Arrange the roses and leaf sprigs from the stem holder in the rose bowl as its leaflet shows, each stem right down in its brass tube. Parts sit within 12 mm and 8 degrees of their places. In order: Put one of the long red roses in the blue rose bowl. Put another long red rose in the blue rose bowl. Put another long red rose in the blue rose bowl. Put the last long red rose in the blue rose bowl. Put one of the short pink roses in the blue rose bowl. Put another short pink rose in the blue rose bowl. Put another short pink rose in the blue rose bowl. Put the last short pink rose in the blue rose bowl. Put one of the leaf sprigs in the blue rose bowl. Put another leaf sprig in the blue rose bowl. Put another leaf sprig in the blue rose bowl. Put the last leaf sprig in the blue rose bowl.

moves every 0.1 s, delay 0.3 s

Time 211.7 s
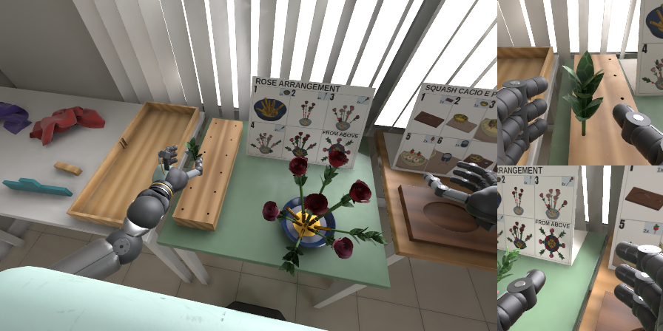C553 R622621331481538591598501520066t500457645i523541646m500541646r477541646e612614198 L451641364517531593598508480059t500539645i523463647m500462647r477463646e381614245

L501502508t500495500i500506500m500505500r500505500
L500501504t500495500i500506500m500505500r500505500
L500501502t500495500i500506500m500506500r500505500
Lt500494500i500506500m500506500r500505500
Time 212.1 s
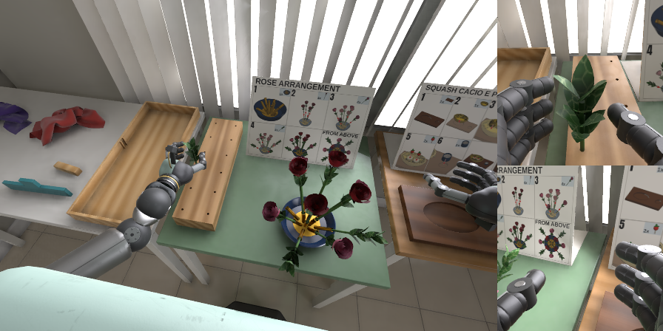C553 R622621331481538591598501520066t500457645i523541646m500541646r477541646e612614198 L453643370517531593598508480049t500534645i523469647m500468647r477468646e385617248

Lt500494500i500506500m500506500r500505500
Lt500494500i500506500m500506500r500505500
Lt500494500i500506500m500506500r500505500
L499499499t500494500i500506500m500506500r500505500
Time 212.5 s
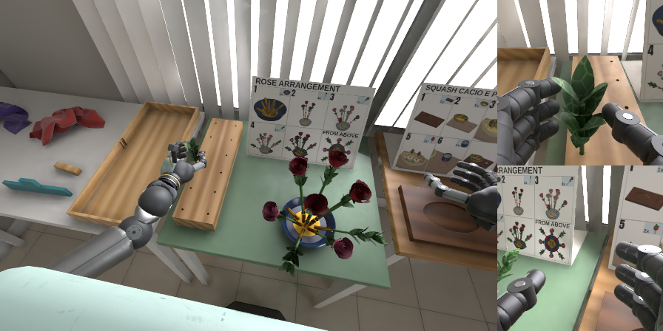C553 R622621331481538591598501520066t500457645i523541646m500541646r477541646e612614198 L453644371517531593598508480038t500529645i523475647m500474647r477473646e385617249

Lt500500499i500501499m500501499r500505500
Li500500499m500500499r500505500
Lr500505500
Lr500505500
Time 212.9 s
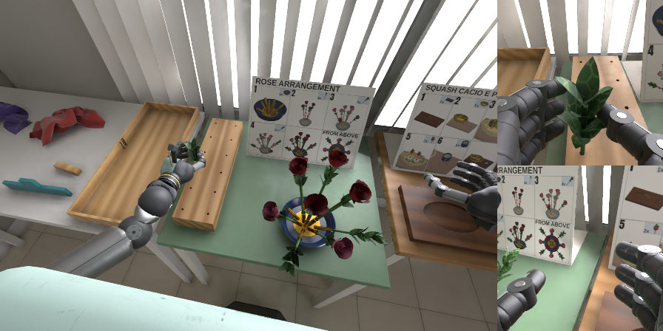C553 R622621331481538591598501520066t500457645i523541646m500541646r477541646e612614198 L453644371517531593598508480029t500524645i523480647m500477648r477480646e385617249

Lr500505500
Lt500501500r500505500
Lr500505500
Lr500505500
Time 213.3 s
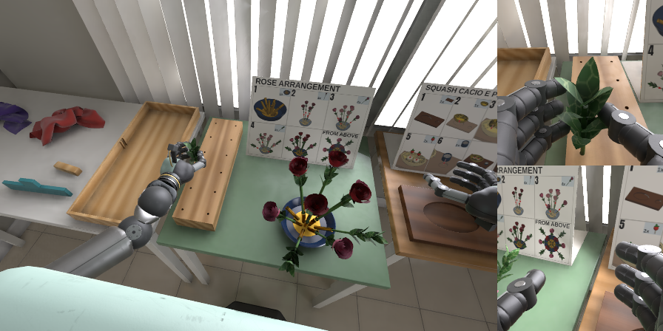C553 R622621331481538591598501520066t500457645i523541646m500541646r477541646e612614198 L453644371517531593598508480031t500526644i523480646m500477647r477485647e385617249

Lr500505500
Lt500499500m500501500r500501500
Lt500495499i500502499m500503499r500502498
Lt500492498i500504499m500505499r500503498
Lt500494499i500503499m500504499
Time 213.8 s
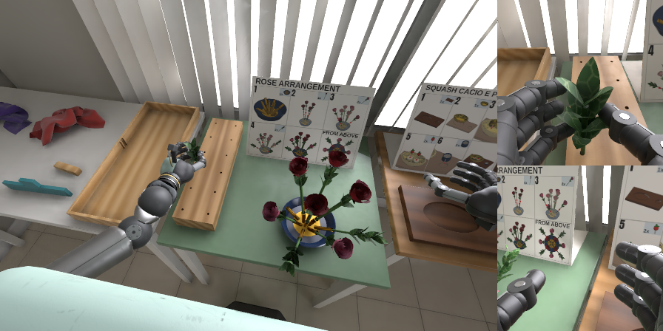C553 R622621331481538591598501520066t500457645i523541646m500541646r477541646e612614198 L453644371517531593598508480032t500526645i523480646m500477647r477490647e385617249

Li500504499m500504499r500504498
Lm500505499r500505499
L499499500
L499498502i500503500
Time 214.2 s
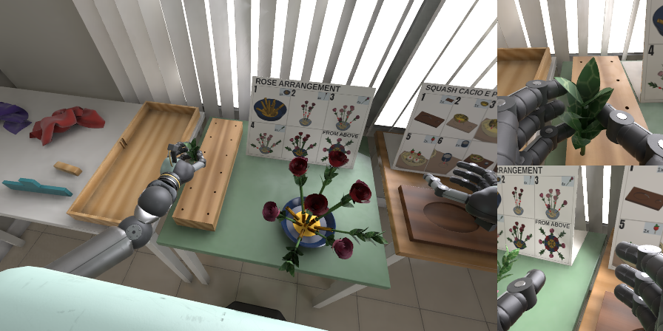C553 R622621331481538591598501520066t500457645i523541646m500541646r477541646e612614198 L453644371517531593598508480028t500523644i523481646m500478647r477490646e385617249

L499495502i500502500
L499491500
L499485499e494494504
L499480499e492493506
L499476500
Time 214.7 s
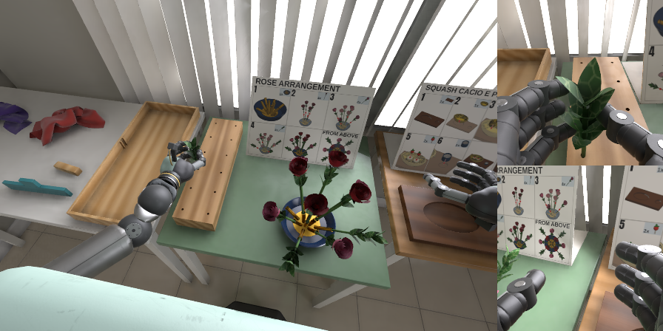C553 R622621331481538591598501520066t500457645i523541646m500541646r477541646e612614198 L452643371517532593598508480027t500523644i523482646m500478647r477491647e384616249

L500473500
L500473499
L499474499
L499479499
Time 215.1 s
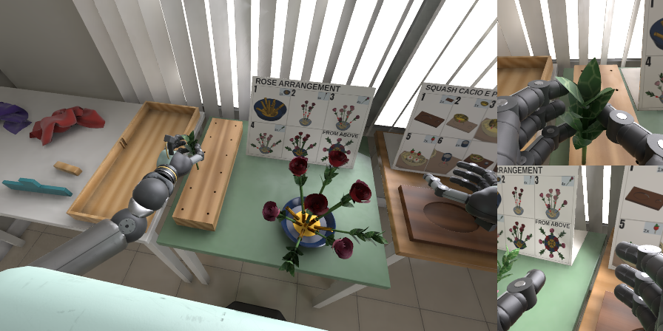C553 R622621331481538591598501520066t500457645i523541646m500541646r477541646e612614198 L452635371517532593598508480027t500523644i523482646m500478647r477491647e382614251

L499485499
L499492499
hold
L500499500
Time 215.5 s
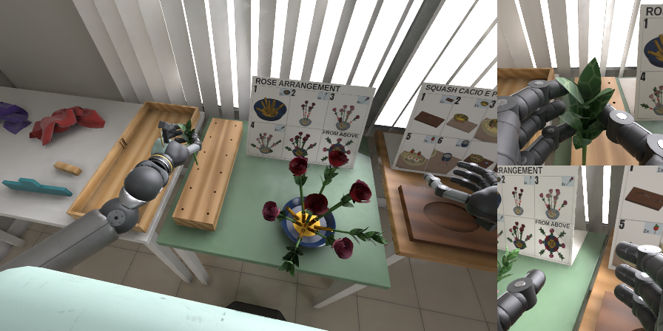C553 R622621331481538591598501520066t500457645i523541646m500541646r477541646e612614198 L452624371517532593598508480027t500523644i523482646m500478647r477491647e379611254

hold
L501499499
L505498499500502497500r500502499
L511496498499503493500
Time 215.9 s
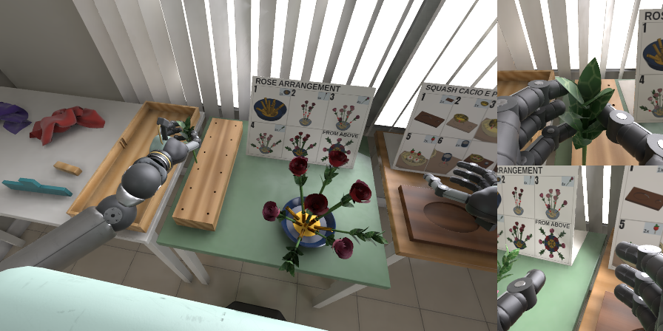C553 R622621331481538591598501520066t500457645i523541646m500541646r477541646e612614198 L452622372517531593598508480027t500523644i523482646m500478647r477491647e379611254

L517497497497504490500e497495507
L523498495496506488500e498496507
L525501492496507487500e500499504
L527505489496507486500e502502501
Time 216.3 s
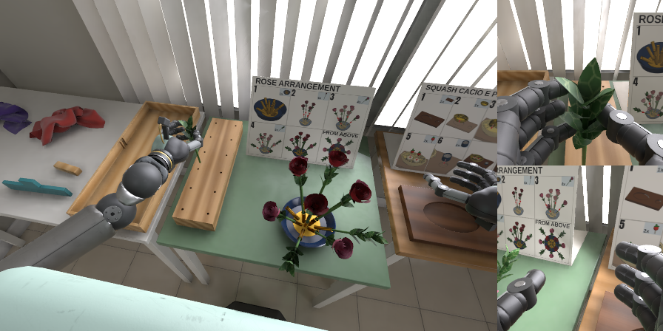C553 R622621331481538591598501520066t500457645i523541646m500541646r477541646e612614198 L456622371522531592597501477027t500523644i523482646m500478647r477491647e379610255

L527509487496507485500e504504498
L527513486495508485500e505506496
L526517485495508485500e506507494
L525519485495507485500
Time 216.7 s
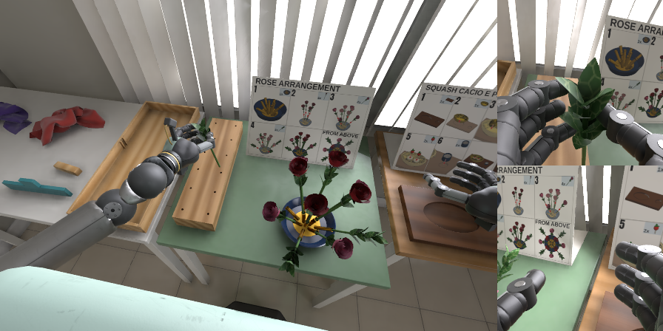C553 R622621331481538591598501520066t500457645i523541646m500541646r477541646e612614198 L466623368535531588594483469027t500523644i523482646m500478647r477491647e379611256

L525520485495507485500
L525521485496508486500
L524521485496508486500
L524521485495507486500
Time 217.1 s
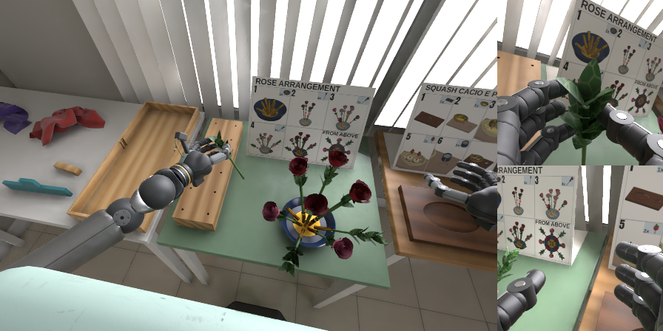C553 R622621331481538591598501520066t500457645i523541646m500541646r477541646e612614198 L480631362553527580581457461027t500523644i523482646m500478647r477491647e383615253

L523520486495507487500
L520517488496506488500
L516513490497505490500
L511509493497504493500
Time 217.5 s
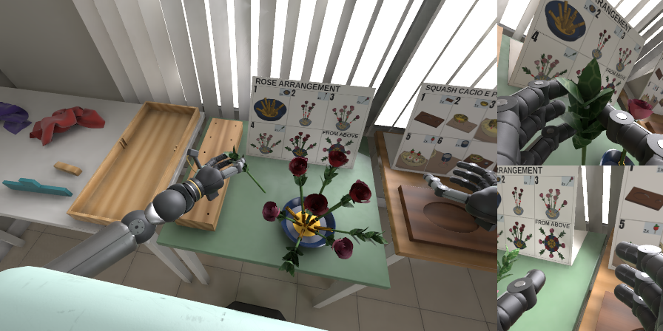C553 R622621331481538591598501520066t500457645i523541646m500541646r477541646e612614198 L490639356565521573568441456027t500523644i523482646m500478647r477491647e387619250

L506504496
L501501498500500499500
L499500499
hold
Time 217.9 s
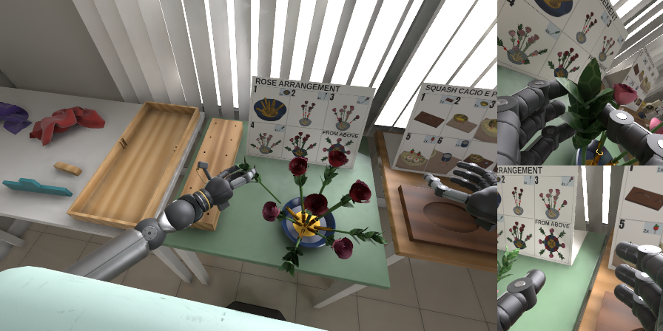C553 R622621331481538591598501520066t500457645i523541646m500541646r477541646e612614198 L498646352574514566554429455027t500523644i523482646m500478647r477491647e392623250

hold
L499501498499500499500
L499503497499500498500
L500505497499500498500
L501504497
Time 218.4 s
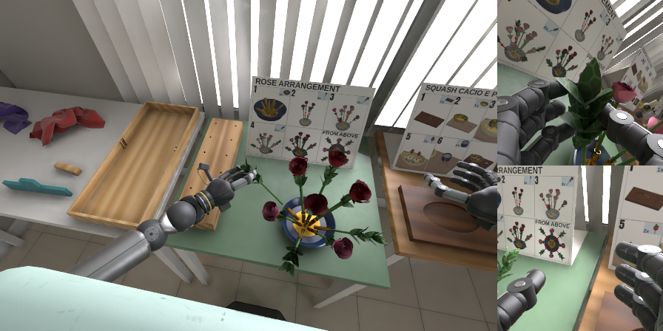C553 R622621331481538591598501520066t500457645i523541646m500541646r477541646e612614198 L498646351573513567554429455027t500523644i523482646m500478647r477491647e393623249

L503503498
L504502499
L504502499
L504503498
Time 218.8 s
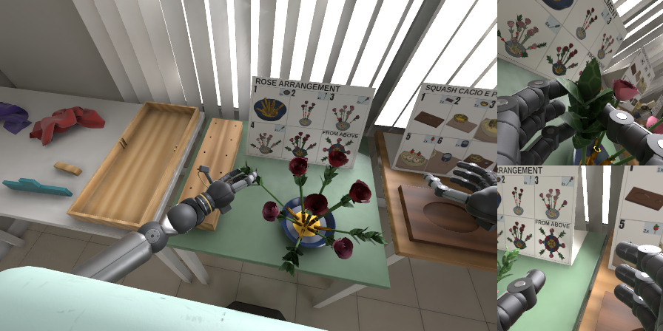C553 R622621331481538591598501520066t500457645i523541646m500541646r477541646e612614198 L499648351574513566552427456027t500523644i523482646m500478647r477491647e393623248

L504503498
L503502499e502502503
L503502498e502501502
L503502497i500502499m500505498r500501500e503502500
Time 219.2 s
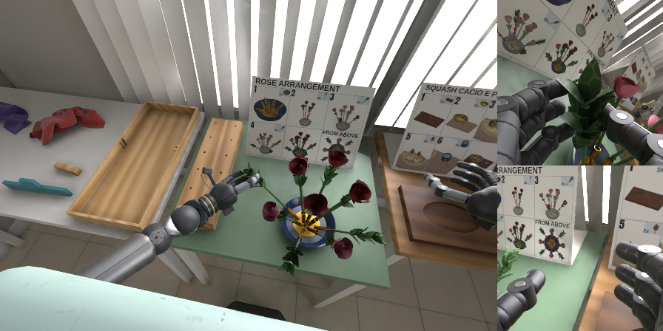C553 R622621331481538591598501520066t500457645i523541646m500541646r477541646e612614198 L501649350574513566552427456027t500523644i523482646m500478647r477491647e395625248

L503503497e504502499
L503503497e503502499
L503502497e503502499
L503503497e503502499
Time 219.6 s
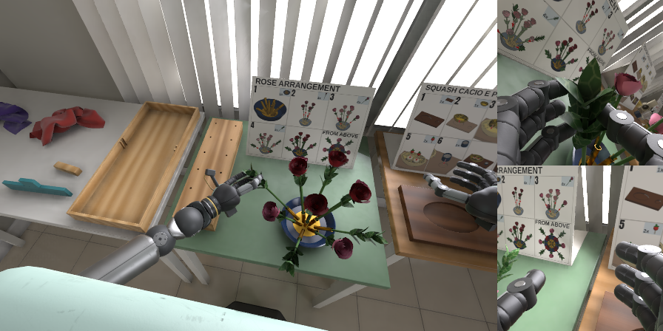C553 R622621331481538591598501520066t500457645i523541646m500541646r477541646e612614198 L503651350574513566552427456027t500523644i523483646m500479647r477491647e397625248

L503503496e503502499
L503503496e503502499
L503503497e504502499
L503502497e504502499
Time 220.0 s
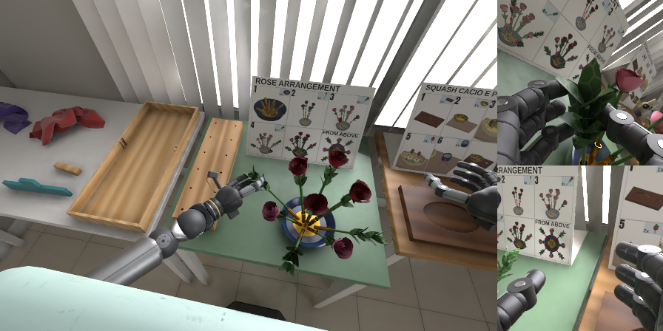C553 R622621331481538591598501520066t500457645i523541646m500541646r477541646e612614198 L505652349574513566552427456027t500523644i523483646m500479646r477491647e398626248

L503502497e504502499
L503503497e504502500
L503503498e504502500
L503503498e504502500
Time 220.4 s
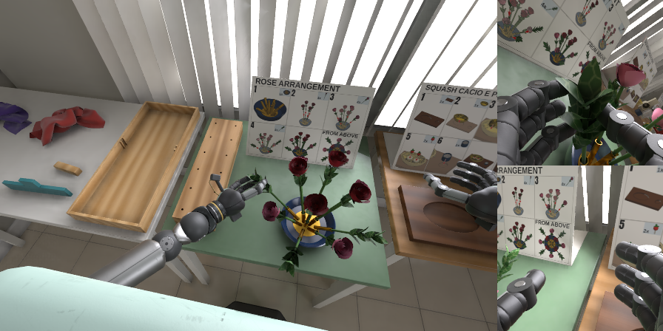C553 R622621331481538591598501520066t500457645i523541646m500541646r477541646e612614198 L506654347574513566552427456027t500523644i523483646m500479646r477491647e399627247

L503503497e503502499
L503503497e503502499
L503503496e503502499
L503502497e504501499
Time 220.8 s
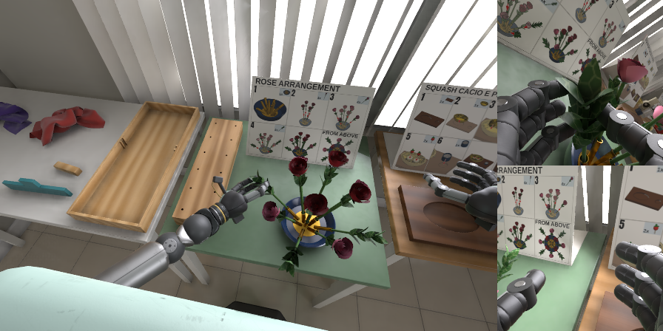C553 R622621331481538591598501520066t500457645i523541646m500541646r477541646e612614198 L508656347574513566552427456027t500523644i523483646m500479646r477491647e401628247

L503503497e504501499
L503503497e504502499
L503503497e503502499
L499499499t500495499m500506498r500502499
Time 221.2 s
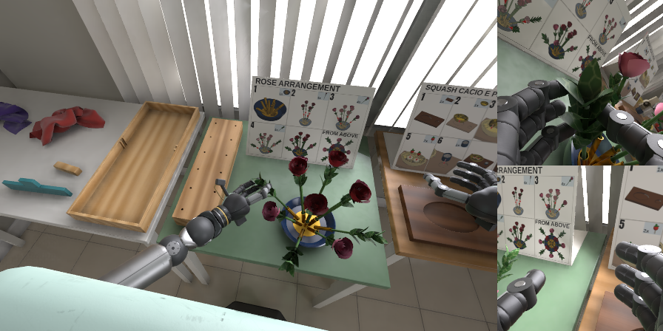C553 R622621331481538591598501520066t500457645i523541646m500541646r477541646e612614198 L510657346574513566552427456027t500523644i523483646m500479646r477491647e403629246

hold
hold
hold
hold
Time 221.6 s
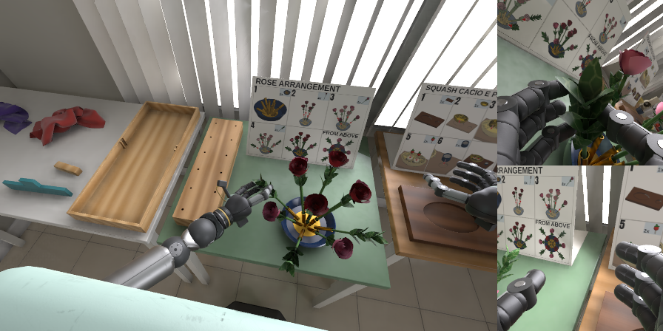C553 R622621331481538591598501520066t500457645i523541646m500541646r477541646e612614198 L510658345574513566552427456026t500523644i523483645m500479646r477492647e403629246

hold
Lt500496499m500505499
Lt500499500i500501500m500502500r500501500
Lt500501500i500499500m500499500r500499500
hold
Lt500501500i500499500r500499500
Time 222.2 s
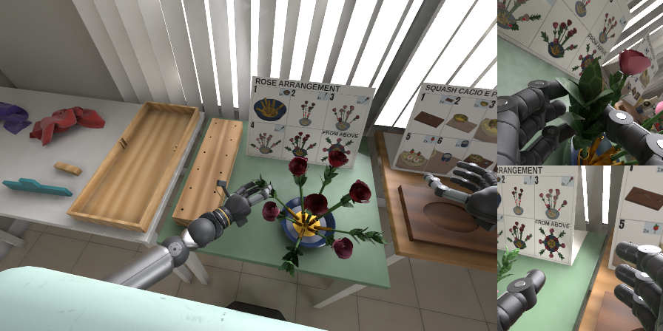C553 R622621331481538591598501520066t500457645i523541646m500541646r477541646e612614198 L510657345574513566552427456026t500523644i523483645m500479647r477491647e403629246

Lt500501500i500498500m500499500r500498500
Lt500503500i500497500m500497500r500497500
Lt500507500i500492501m500493500r500491500
Lt500510500i500489501m500490500r500486500
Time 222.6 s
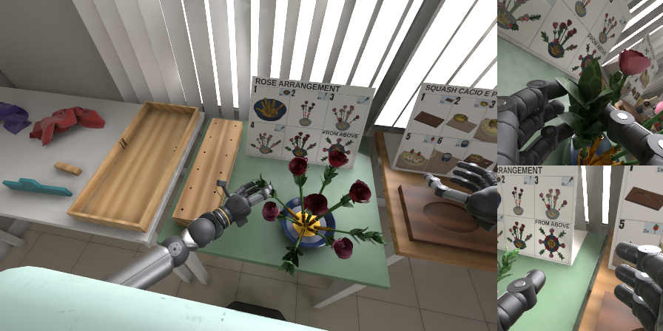C553 R622621331481538591598501520066t500457645i523541646m500541646r477541646e612614198 L510657345574513566552427456029t500524644i523482645m500477647r477490647e403629246

Lt500512501i500487501m500489500r500482500
Lt500513500i500487500m500489500r500481500
Lt500513500i500488500m500489500r500482500
Lt500508500m500493500
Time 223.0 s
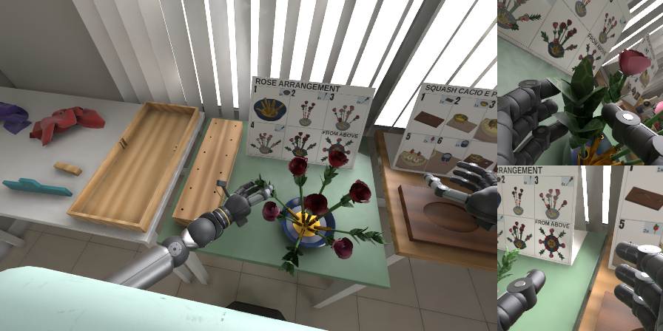C553 R622621331481538591598501520066t500457645i523541646m500541646r477541646e612614198 L510657345574513566552427456047t500533645i523471646m500468647r477477647e403629246

Lt500504500m500497500
L498499499t500500501
L494499495t500499500m500501500
L489498490
